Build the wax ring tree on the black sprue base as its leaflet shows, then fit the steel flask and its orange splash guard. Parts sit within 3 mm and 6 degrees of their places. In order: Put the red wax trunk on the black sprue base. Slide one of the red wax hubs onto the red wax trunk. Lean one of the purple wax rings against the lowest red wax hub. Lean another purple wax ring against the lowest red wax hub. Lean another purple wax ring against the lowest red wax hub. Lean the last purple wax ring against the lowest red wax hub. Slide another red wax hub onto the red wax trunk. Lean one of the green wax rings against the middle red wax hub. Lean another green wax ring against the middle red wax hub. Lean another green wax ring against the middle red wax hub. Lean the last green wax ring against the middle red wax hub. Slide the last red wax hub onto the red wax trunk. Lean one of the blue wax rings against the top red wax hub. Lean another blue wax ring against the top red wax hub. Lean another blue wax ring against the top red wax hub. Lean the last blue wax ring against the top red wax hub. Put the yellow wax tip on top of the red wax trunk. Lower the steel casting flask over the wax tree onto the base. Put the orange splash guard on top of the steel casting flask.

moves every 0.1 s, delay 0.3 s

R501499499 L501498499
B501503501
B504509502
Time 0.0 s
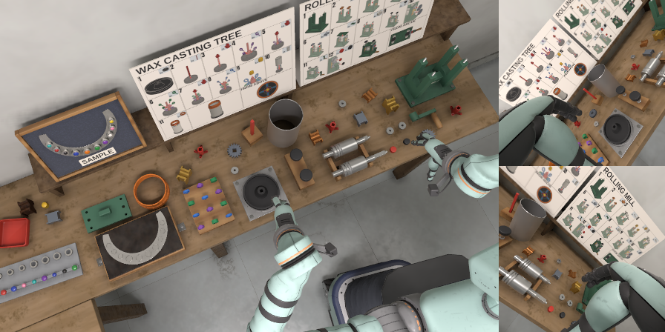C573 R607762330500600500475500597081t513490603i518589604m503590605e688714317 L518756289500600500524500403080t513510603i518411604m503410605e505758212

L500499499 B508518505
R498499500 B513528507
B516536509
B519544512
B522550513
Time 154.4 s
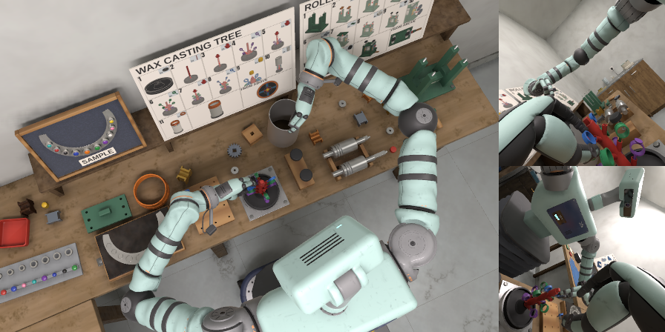C573 R526774359462587468482459411018t513519604i513561606m505537562e601748349 L497799321556580522434559454010t513476605i513444606m505463560e424802242

hold
hold
L500497499m500500501
L495490496500500501500
L487482493499501503500
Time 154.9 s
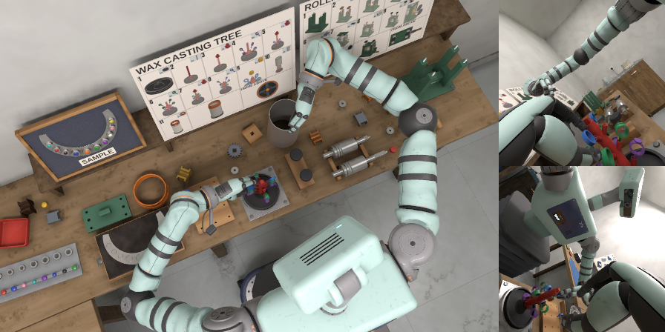C573 R526774359462587468482459411018t513519604i513561606m505537562e601748349 L497799321556580522434559454017t512481605i513440606m505464561e424802242

L473482489496503510500
L460488485494505517500
L453501482493505520500
L449514481493505520500
L452524481493505519500
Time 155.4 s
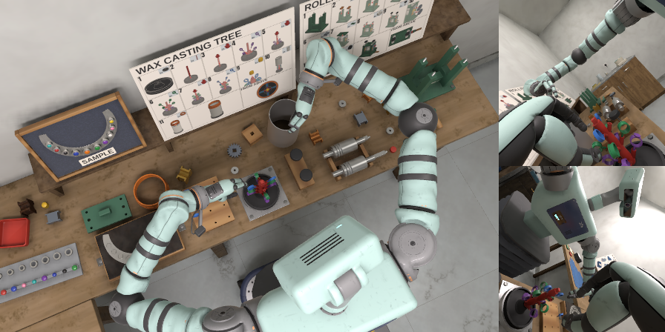C573 R526774359461587468482459411018t513519604i513561606m505537562e601748349 L486793316545588516425547454017t513482605i513440606m505464562e416789239

L458530483494504518500
L468532488495504517500
L478530491495504516500
L489526494496503513500
L496520497498502509500
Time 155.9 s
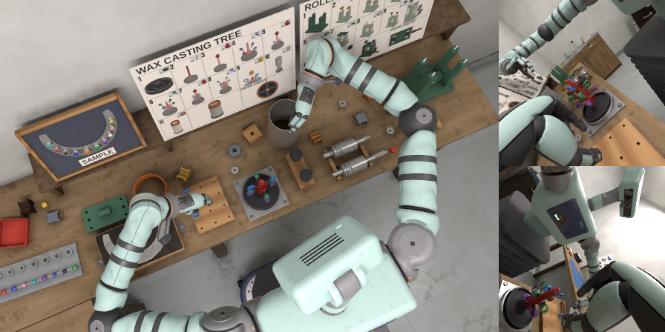C573 R526774358462587468481459411018t513519604i513561606m505537562e601748349 L461807307514599503411514457017t513482605i513440606m505464562e412778229

L500510499499501505500
hold
hold
L500503499501500500500
L500507499
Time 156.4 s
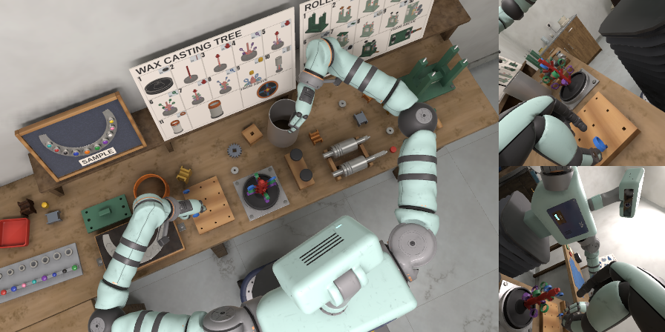C573 R526774359462587468482459411018t513519604i513561606m505537562e601748349 L457816305500600499408499460017t513482605i513440606m505464562e412779230

L500509499
L500510500
L501509500
L501506499
hold
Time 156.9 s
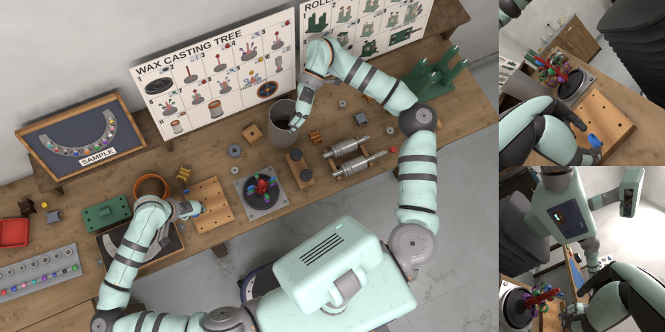C573 R526774359462587468482459411018t513519604i513561606m505537562e601748349 L457821306500600500408500460017t513482605i513440606m505464562e413782230

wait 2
Lt500494500i500506500
hold
Li500506500
L501499499t500495500i500506500
Lt500499500i500502500
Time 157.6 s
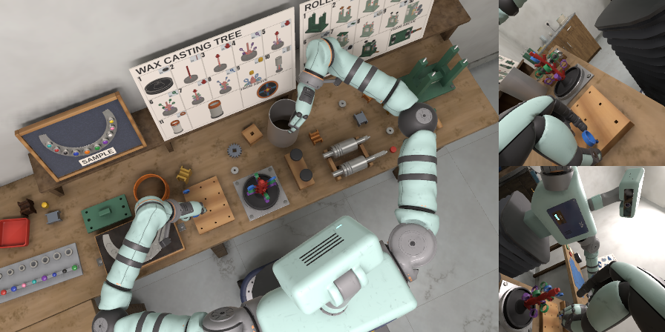C573 R526774359462587468482459411018t513519604i513561606m505537562e601748349 L457823305500600500408500460013t513479605i513443606m505464562e413783229

Lt500498499i500504499m500500499
L501493499500501500500m500500498
L501483500500503501500t501495499i501505499e499495507
L507474499500510506500m500500498e498489517
L517468498499520511500
